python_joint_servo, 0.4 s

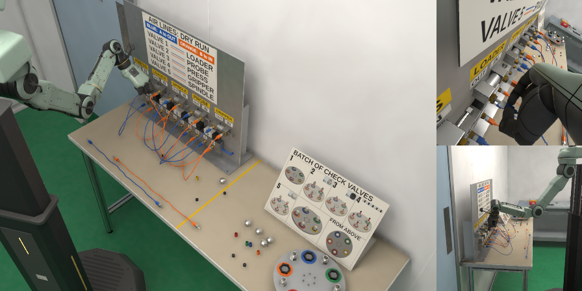R joints 2 35 73 -37 -109 105, 693 -145 188, 21 -2 -98, -42 -90 -7, 0, tips 23 42 128, 25 68 130, 8 54 75, -13 52 67. Torso joints 791. Base. Camera -844 -903 1464, 69 18 -70, 25 -97 0
arm.servo_j([0.034, 0.613, 1.280, -0.639, -1.902, 1.837])
arm.gripper.move(0.000)
arm.move_thumb(0.023, 0.042, 0.128)
arm.move_index(0.025, 0.068, 0.130)
arm.move_middle(0.008, 0.054, 0.075)
arm.move_ring(-0.013, 0.052, 0.067)
torso.move(0.791)
base.move(0.000, 0.000, 0.000)

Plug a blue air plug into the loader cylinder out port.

arm.servo_j([0.036, 0.621, 1.266, -0.638, -1.895, 1.841])
arm.move_thumb(0.026, 0.056, 0.121)
arm.move_index(0.027, 0.056, 0.123)
arm.move_middle(0.008, 0.054, 0.076)
arm.move_ring(-0.013, 0.052, 0.068)
